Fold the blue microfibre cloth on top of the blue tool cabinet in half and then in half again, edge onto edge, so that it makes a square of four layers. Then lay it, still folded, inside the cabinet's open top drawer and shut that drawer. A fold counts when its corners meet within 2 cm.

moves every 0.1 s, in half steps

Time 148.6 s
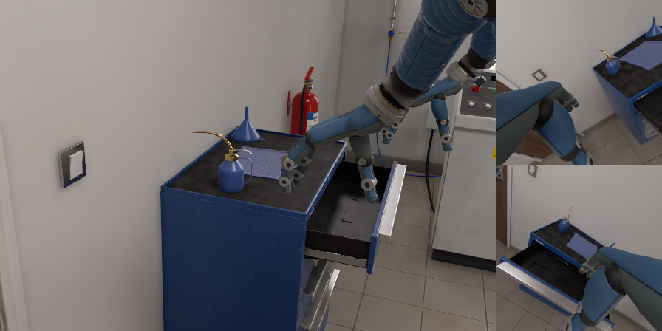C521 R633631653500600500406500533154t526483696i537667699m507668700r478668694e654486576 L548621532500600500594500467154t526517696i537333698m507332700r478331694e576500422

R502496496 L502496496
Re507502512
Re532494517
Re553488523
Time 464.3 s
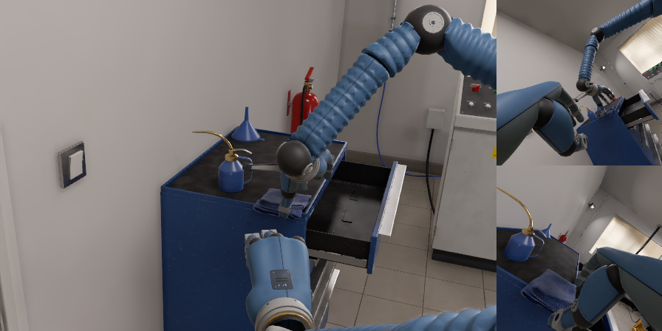C521 R539654593514591538531459586113t561499696i537612703m507664699r478664694e600534559 L516644472492564577506577437034t526455698i537395700m507395699r478394694e562562327

R496508476i500496499
R494508475500498500500i500496498
R496508476
R495508478i500496498
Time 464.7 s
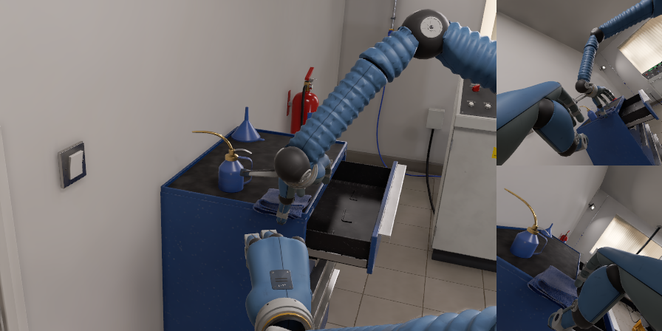C521 R538656588514591539530459586110t561499696i537607701m507664699r478664694e598536556 L516644472492564577506577437034t526455698i537395700m507395699r478394694e562562327

Ri500496499
R501500494i500497499
hold
hold
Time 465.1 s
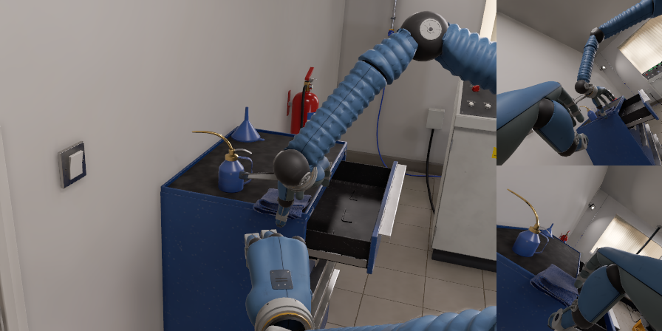C521 R538657587513591539530459586109t561499696i537603700m507664699r478664694e598537555 L516644472492564577506577437034t526455698i537395700m507395699r478394694e562562327

Rt481523503i500507500
Rt481529504
Rt482529503i500508500
Rt485526500i500507500
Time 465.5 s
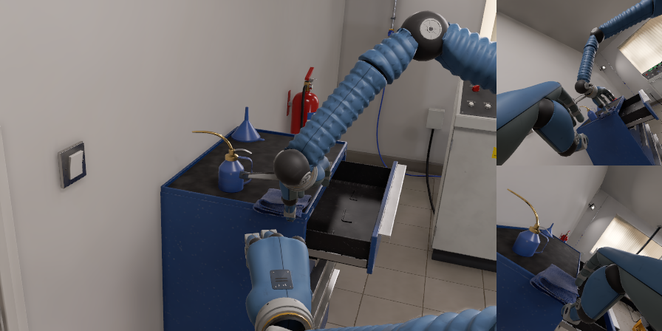C521 R538656587513591538530459586082t540530700i537612700m507664699r478664694e598536555 L516644472492564577506577437034t526455698i537395700m507395699r478394694e562562327

Rt486526498
Rt489525497
Rt495518497
hold
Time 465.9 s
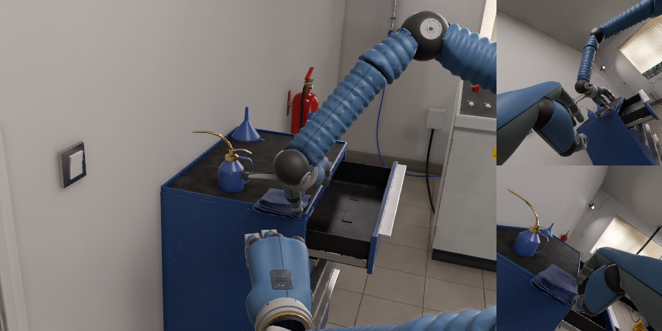C521 R538656587513591538530459586056t527558697i537616700m507664699r478664694e598536555 L516644472492564577506577437034t526455698i537395700m507395699r478394694e562562327

Rt500504500
Rt500501500
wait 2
R503506504
R504516506
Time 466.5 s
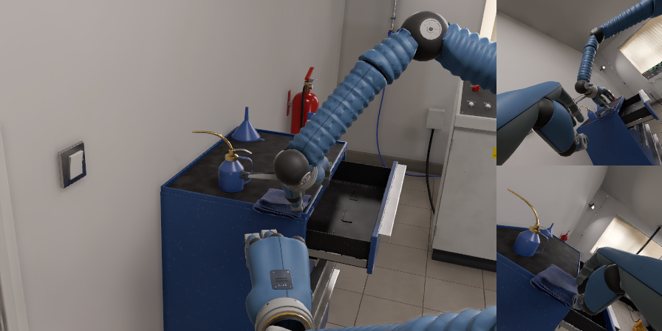C521 R537657587513591538530459586054t527560697i537616700m507664699r478664694e598537555 L516644472492564577506577437034t526455698i537395700m507395699r478394694e562562327

R505522509
R507520510
R507512512
R508504515
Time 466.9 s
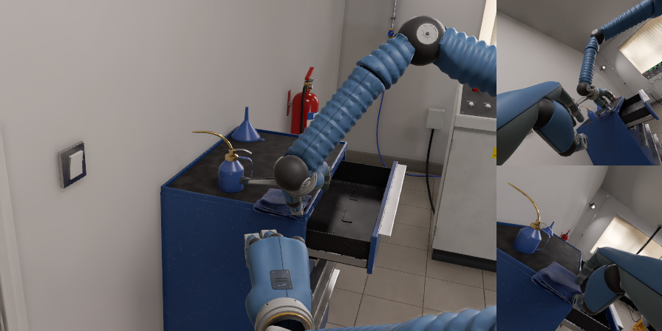C521 R538661589513591538530459586054t527560697i537616700m507664699r478664694e597539556 L516644472492564577506577437034t526455698i537395700m507395699r478394694e562562327

R508496515
R507492512
hold
R503494504
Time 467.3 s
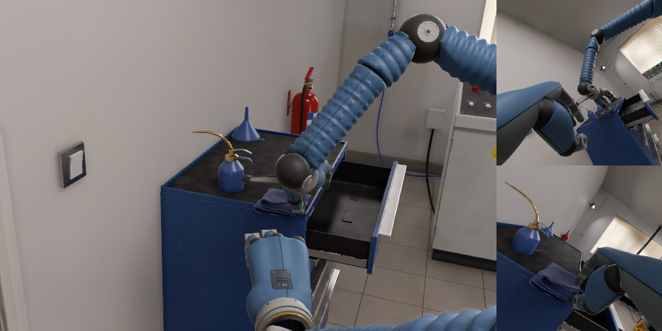C521 R539660590513591538530459586054t527560697i537616700m507664699r478664694e598538557 L516644472492564577506577437034t526455698i537395700m507395699r478394694e562562327

hold
hold
hold
hold
R505496504t500501500
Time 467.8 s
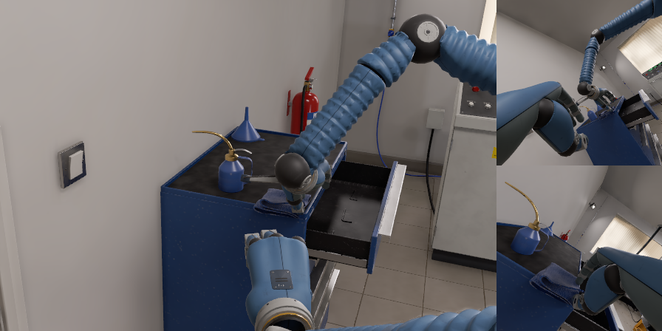C521 R539660590513591538530459586054t527560697i537616700m507664699r478664694e597538557 L516644472492564577506577437034t526455698i537395700m507395699r478394694e562562327

R505492509
R506490511
R506488511
R506488511t500499500
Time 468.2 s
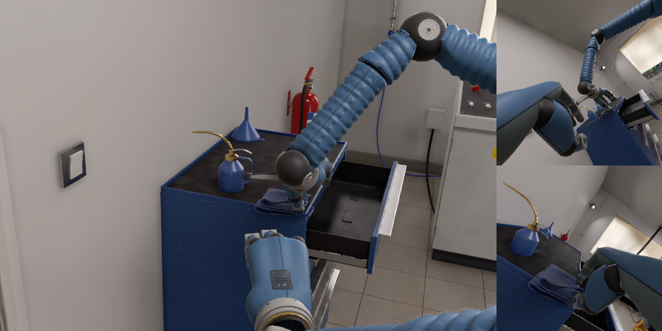C521 R539659592513591538530459586053t527561697i537616700m507664699r478664694e598537558 L516644472492564577506577437034t526455698i537395700m507395699r478394694e562562327

R504488511500502500500
R504488511
R503488508t500501500
R504490506
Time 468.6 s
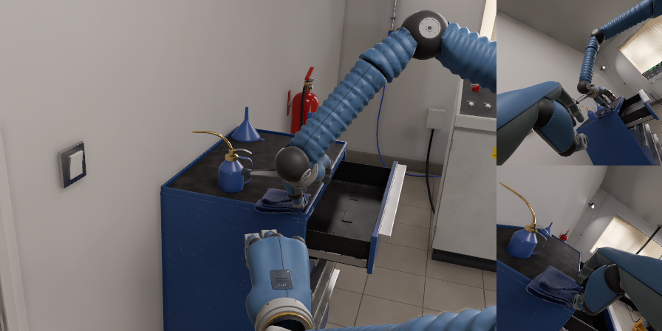C521 R539657593514591538531459586054t527560697i537616700m507664699r478664694e599536559 L516644472492564577506577437034t526455698i537395700m507395699r478394694e562562327

hold
hold
Rt500499500
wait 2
R503496499504498500500t500501500
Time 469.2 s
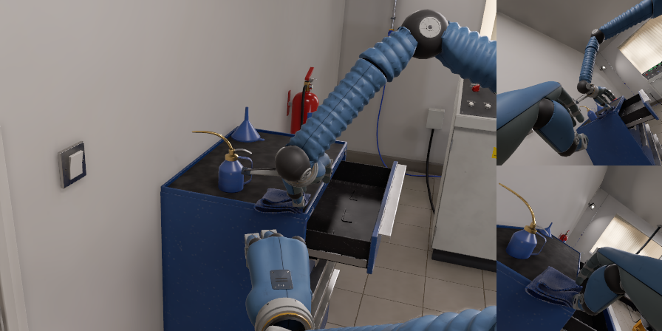C521 R539657594514591538531459586054t527560697i537616700m507664699r478664694e599536559 L516644472492564577506577437034t526455698i537395700m507395699r478394694e562562327

R502496496508498497500
R502496496511498496500
R502496496511500496500t500499500
Rt500499500
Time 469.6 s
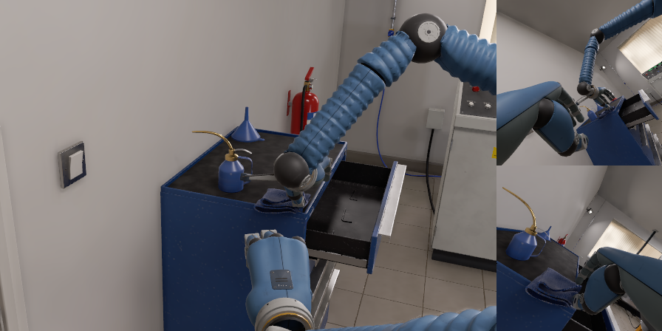C521 R539656593515589544529454584054t527560697i537616700m507664699r478664694e597538556 L516644472492564577506577437034t526455698i537395700m507395699r478394694e562562327

hold
hold
Rt500501500
hold
hold
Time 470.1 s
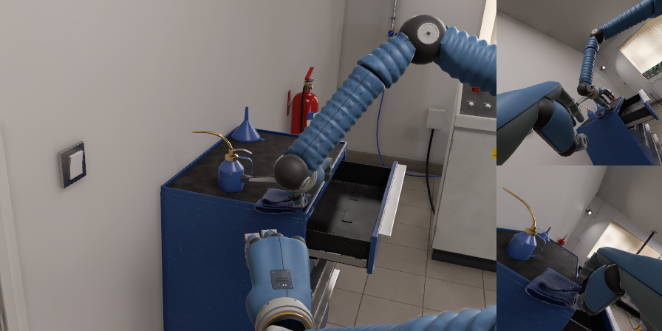C521 R539656593515588544529453583054t527560697i537616700m507664699r478664694e597538555 L516644472492564577506577437034t526455698i537395700m507395699r478394694e562562327

hold
Rt500499500i501498500
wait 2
Rt500501500i500498500
hold
Ri500498500
Rt500499500i500498500
Rt500499500
Ri500498500
hold
Rt500501500i500498500
hold
Ri500498500
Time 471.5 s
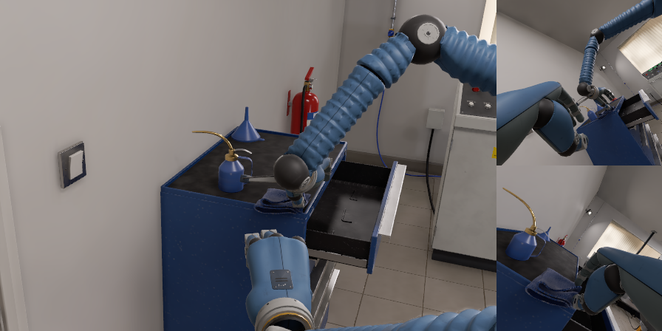C521 R539656593515588544529453583050t527560697i538608700m507664699r478664694e597538555 L516644472492564577506577437034t526455698i537395700m507395699r478394694e562562327

hold
Ri500497500
hold
Ri499497500
Ri499497500
hold
Ri500497500
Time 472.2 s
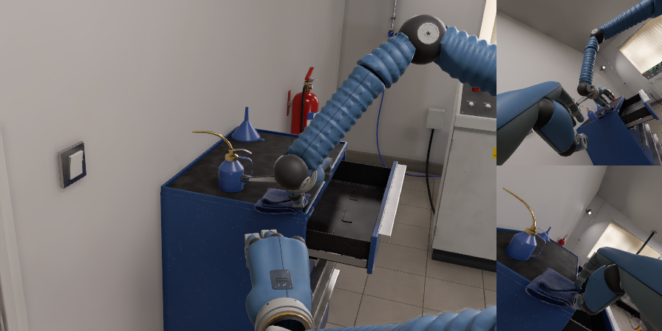C521 R539656593515588544529453583047t527560697i537603700m507664699r478664694e597538555 L516644472492564577506577437034t526455698i537395700m507395699r478394694e562562327

hold
Ri500497500
hold
Ri500497500
hold
Rt501507498i501494498
Ri501494498
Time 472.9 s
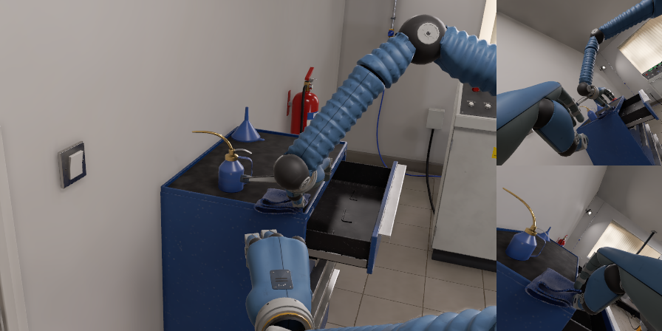C521 R539656593515588544529453583043t527561697i537597699m507664699r478664694e597538555 L516644472492564577506577437034t526455698i537395700m507395699r478394694e562562327

Rt501505499i500494498
Ri500494498
Ri500494498
Ri500494498
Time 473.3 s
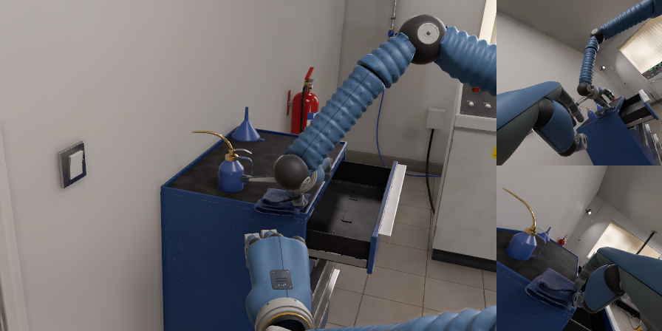C521 R539656593515588544529453583037t527565696i538591697m507664699r478664694e597538555 L516644472492564577506577437034t526455698i537395700m507395699r478394694e562562327

hold
Ri499495498
Ri499495498
hold
Ri500494498
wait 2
R503494499
R504492497i499495498
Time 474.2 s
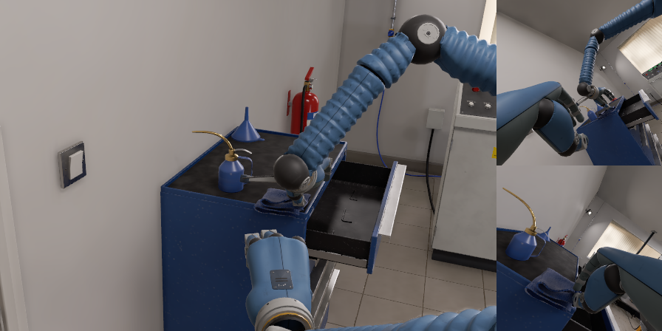C521 R539656593515588544529453583037t527564696i538589696m507664699r478664694e597538555 L516644472492564577506577437034t526455698i537395700m507395699r478394694e562562327

R503488493
R502490492
R502490490
R501494487
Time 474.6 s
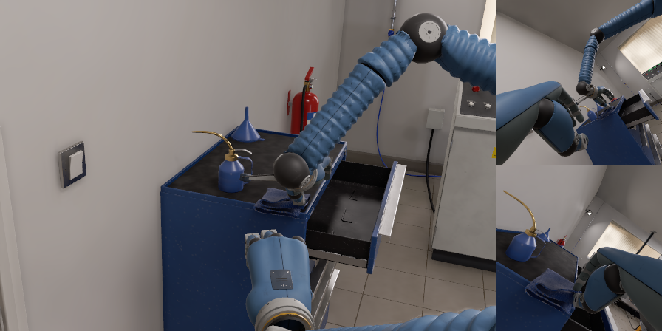C521 R539655591515588544529453583037t527564696i537589696m507664699r478664694e597538554 L516644472492564577506577437034t526455698i537395700m507395699r478394694e562562327

R502496486
R502496486
R502496486
R502496486
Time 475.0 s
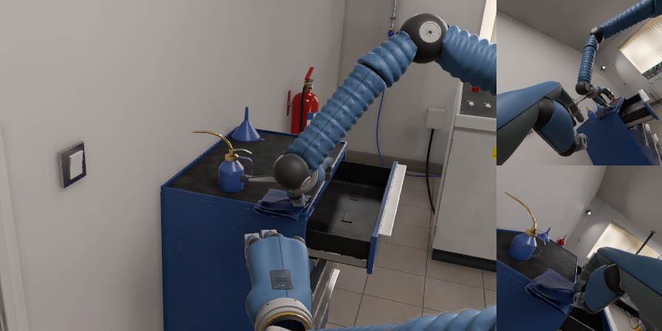C521 R539654589515588544529453583037t527564696i537589696m507664699r478664694e597537553 L516644472492564577506577437034t526455698i537395700m507395699r478394694e562562327

R502496486
R503498488
R503498493
hold
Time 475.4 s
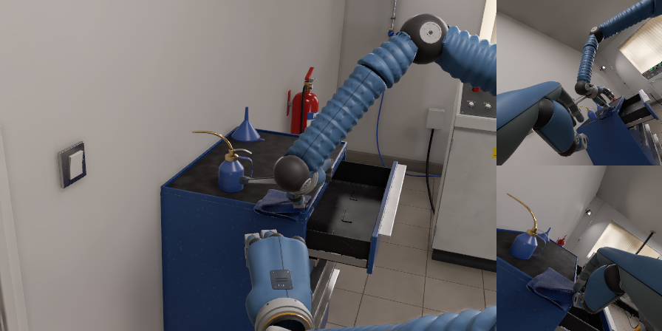C521 R539655586515588544529453583037t527564696i537589696m507664699r478664694e596538551 L516644472492564577506577437034t526455698i537395700m507395699r478394694e562562327

hold
hold
R506488511497500501500
R508480521495500502500
R509472528492500503500
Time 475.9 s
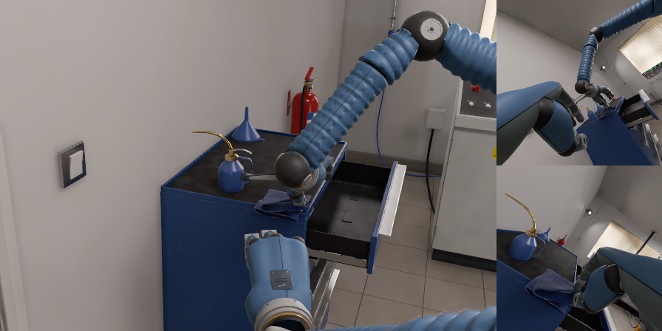C521 R539653588515589543529454584037t527564696i537589696m507664699r478664694e597536553 L516644472492564577506577437034t526455698i537395700m507395699r478394694e562562327

R508472530492500503500
R508472530492500503500 L504496502
R508472530492502503500
R508472530492502503500
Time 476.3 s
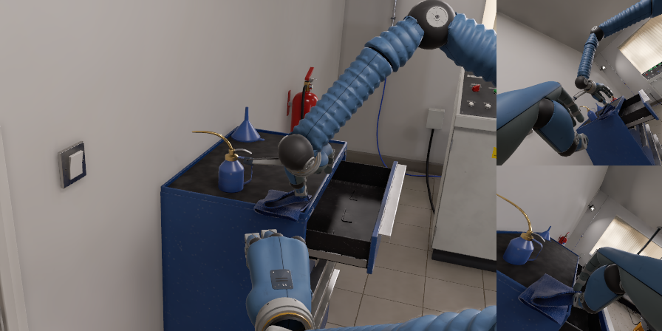C521 R540649593513591538530459586037t527564696i537589696m507664699r478664694e601531559 L516644472492564577506577437034t526455698i537395700m507395699r478394694e562562327

R508474530490502502500
R510476531489500504500
R511478534489500504500
R511480534489500506500
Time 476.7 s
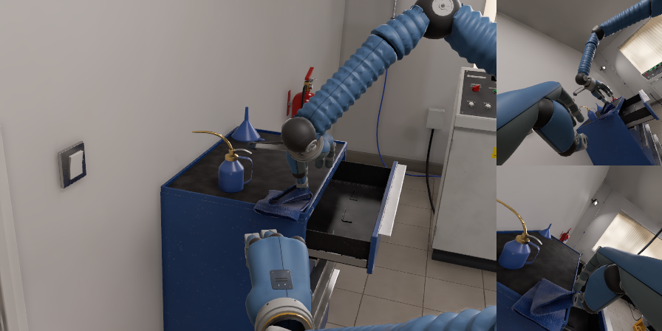C521 R541645598511594532531466589037t527564696i537588696m507664699r478664694e606526566 L516644472492564577506577437034t526455698i537395700m507395699r478394694e562562327

R510480536487500505500
R510480536487500505500
R510482536487500505500
R510482536487500505500i500494498
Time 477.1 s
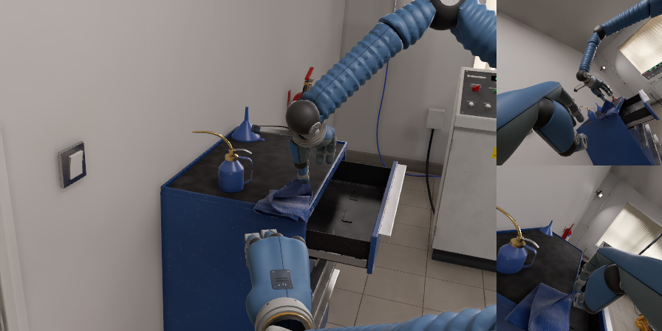C521 R542642604508597525532474591037t527563697i537588696m507664699r478664694e612522574 L516644472492564577506577437034t526455698i537395700m507395699r478394694e562562327

R510482536487500505500
R510482536487500505500
R509484533489500504500
R508490521
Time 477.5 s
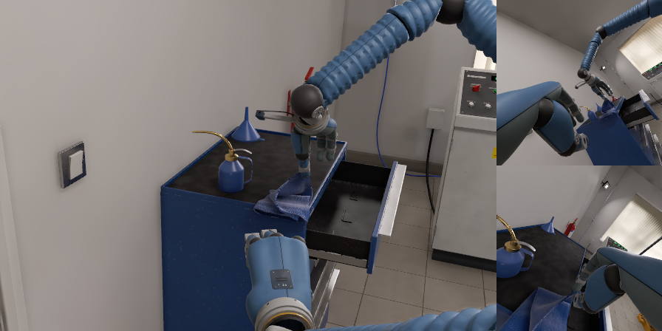C521 R543640609506598517532482593037t527563697i538588696m507664699r478664694e619519582 L516644472492564577506577437034t526455698i537395700m507395699r478394694e562562327

R506492511497502501500
hold
hold
hold
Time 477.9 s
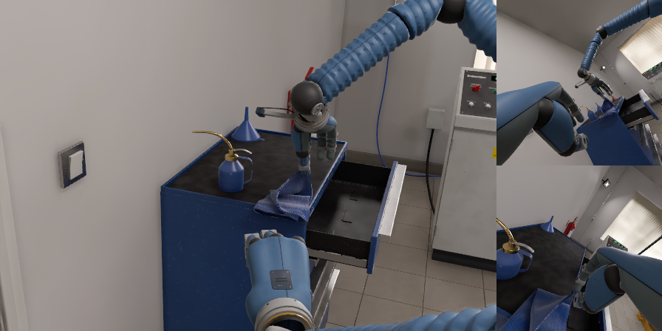C521 R543640609506599516533483593037t527563697i538587696m507664699r478664694e620519583 L516644472492564577506577437034t526455698i537395700m507395699r478394694e562562327

hold
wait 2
R503498504
hold
hold
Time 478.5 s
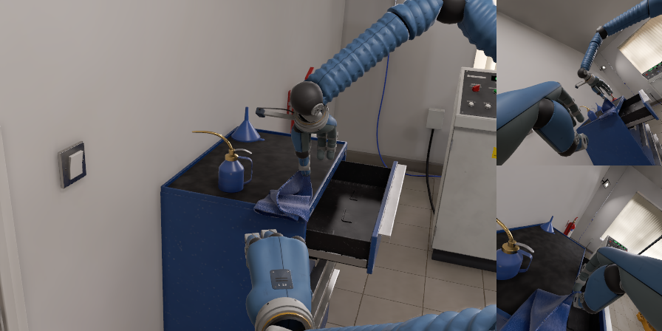C521 R543640610506598516533483593037t527563697i538587696m507664699r478664694e620519583 L516644472492564577506577437034t526455698i537395700m507395699r478394694e562562327

hold
L504496524500498496500t500502500i500498500m500498500r500498500
L504496548501496494500t500511500i500489500m500490500r500489500
R504498502 L507496585501494487500t500515500i500484500m500485500r500486500e459518556
Re489508490 L505498608502492486500i500488500r500488500e450528569
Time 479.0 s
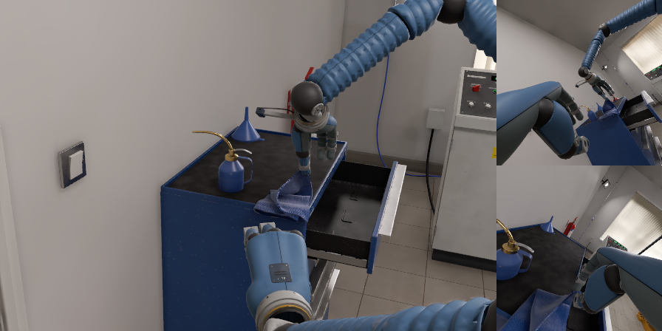C521 R543640610506598516533483593037t527563697i538587696m507664699r478664694e620519583 L516644479494564577510577437054t526465698i537385700m507385699r478385694e559563331

L508498625504492482500e445538580
L507496631504490482500e445540589
L507496631504488482500e449542591
L507496631504488482500e452548594
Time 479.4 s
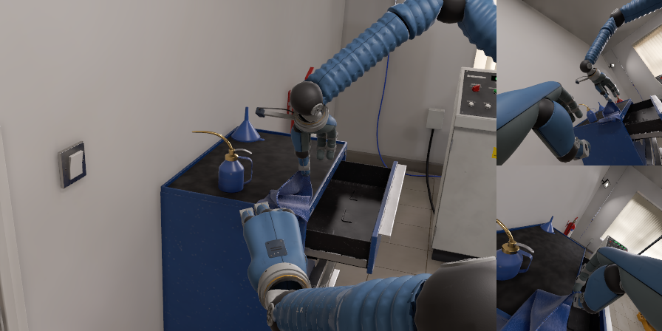C521 R543640610506599516533483593037t527563697i538587696m507664699r478664694e620519582 L516644501498564577523575438065t526470698i537380700m507379699r478379694e551568344

L507496631506488483500
L506494633508488484500
L507498631506488483500
L506496633506488483500
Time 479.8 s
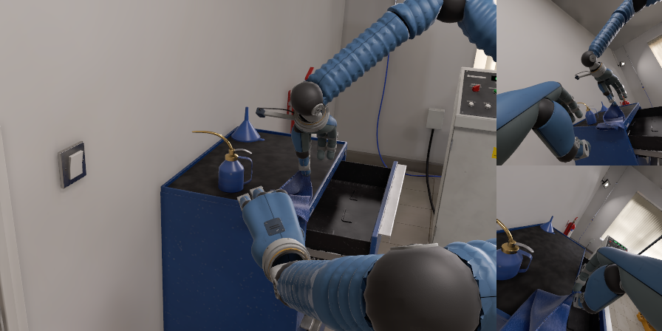C521 R543640610506598516533483593037t527563697i538587696m507664699r478664694e620518582 L517644525502562578535573442065t526470698i537380700m507379699r478379694e543574361

L507496631506488483500e471530623
L507496631506486483500e477530626
L507496631506486483500e482528628
L507494631506486483500e488522634
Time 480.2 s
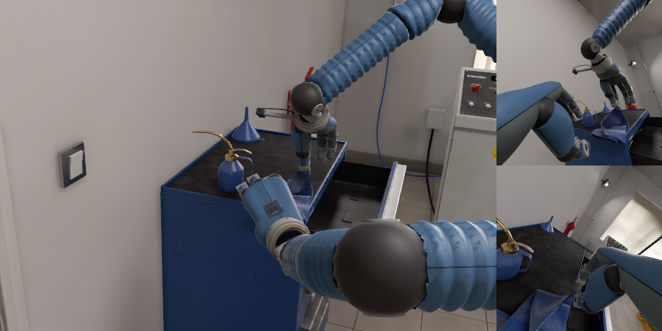C521 R543640610506598516533483593037t527563697i538587696m507664699r478664694e620518582 L518644548504560580548569446065t526471698i537380700m507379699r478379694e539577382

L507496631506488483500e496520633
L506498629503488484500e502522633
L505498626503488484500e508524634
L505498617504488486500
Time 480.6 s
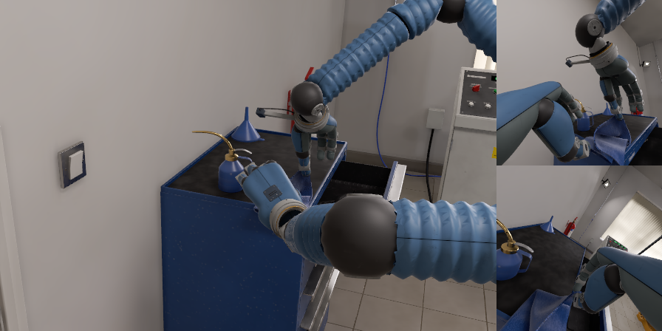C521 R543640611506599516533483593037t527563697i538587696m507664699r478664694e620518582 L519644572507558581558564450065t526471698i537380700m507379699r478379694e539580404

L505506602504490491500
L506510587503492495500
L504516572
L504516562
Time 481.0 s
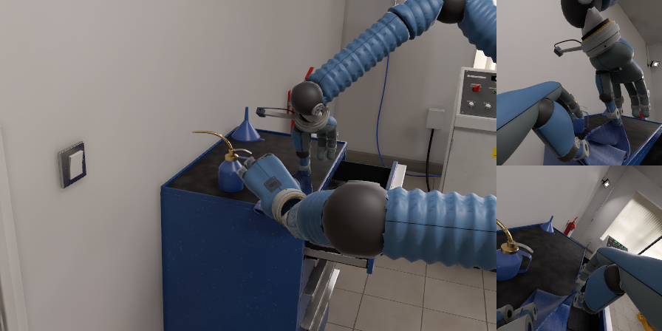C521 R543640611506599516533483593037t527563697i538587696m507664699r478664694e620518582 L520647589508557582564560452065t526471698i537380700m507379699r478379694e542583420

L504516548
L504510539
L503508532
L503506528
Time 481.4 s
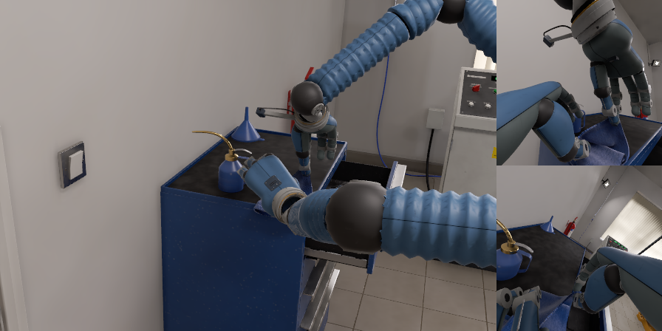C521 R543640610506599516533483593037t527563697i538587696m507664699r478664694e620518582 L520650597507556582564561453065t526471698i537380700m507379699r478379694e545587429

L502504519
L501498507
hold
hold
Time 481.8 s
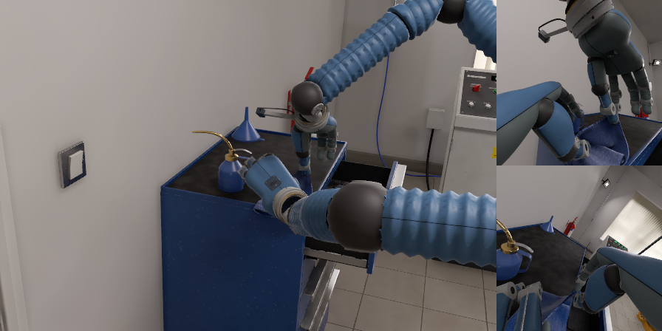C521 R543640611506599516533483593037t527563697i538587696m507664699r478664694e620518582 L520651600507556582564561453065t526471698i537380700m507379699r478379694e546588431

hold
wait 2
L504494497
L503494495
hold
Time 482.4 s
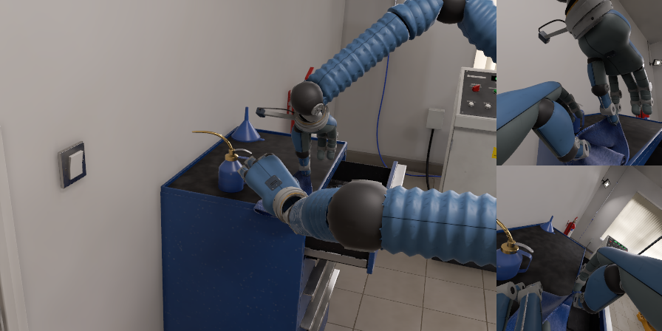C521 R543640611506599516533483593037t527563697i538587696m507664699r478664694e620518582 L520651600506556582564561453065t526471698i537380700m507379699r478379694e546588431

hold
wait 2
R502498492 L497494501
R499500488 L488494503
R499502484499500502500 L481494507
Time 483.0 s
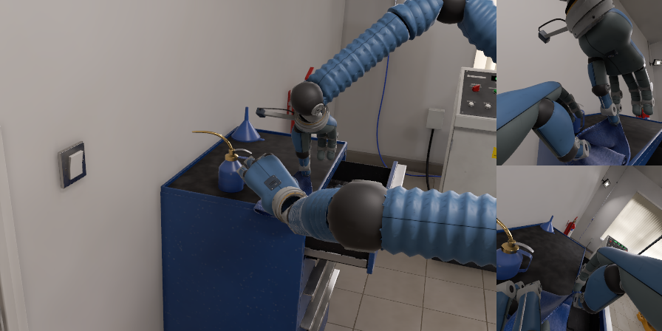C521 R543640610506599516533483593037t527563697i538587696m507664699r478664694e620518581 L519650600507556582564561453065t526471698i537380700m507379699r478379694e546588432

R497502483 L478494505
R497502483497500501500 L480494506502500501500
R497502483 L480494504
R499502484497500501500 L482494505
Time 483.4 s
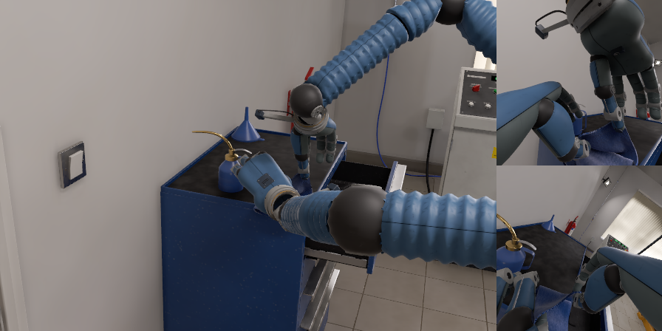C521 R542641607505599515533484593037t527563697i538587696m507664699r478664694e619519581 L515650602507556582563561453065t526471698i537380700m507379699r478379694e546590433

R499504484 L482492505
R499502484497498501500 L481492507
R499502484 L484492506
L490496502
